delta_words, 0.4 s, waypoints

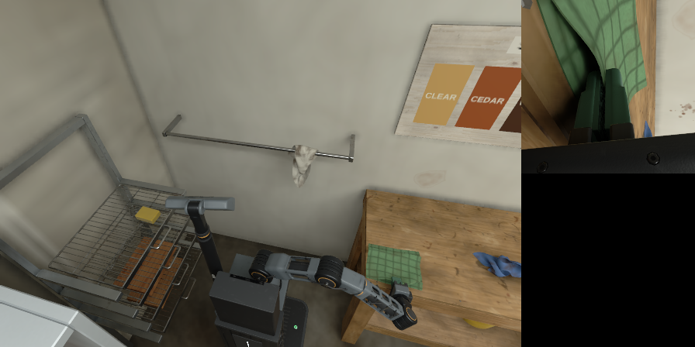R 538 1228 559, 25 31 92, 8 -95 30, 2. Camera 2147, -4 69 72, 100 5 0

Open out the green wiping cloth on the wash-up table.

R right 1 up 4 near 1 tipaway 0 open 18
